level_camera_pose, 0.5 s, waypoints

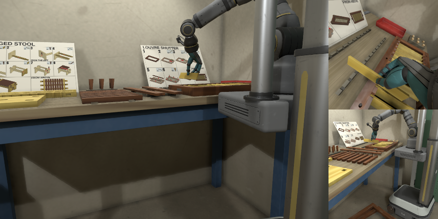R 126 7 1072, -39 90 20, 89 30 35, 1, tips 14 32 104, 18 46 105, 4 47 105. Base. Camera 893, 0 17 99, 100 2 0
R531502518461590520589530535001t500500500i500500500m500500500 B500500500

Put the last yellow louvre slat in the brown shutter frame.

R550503502444582511581550531000t501510496i500494498m500497498
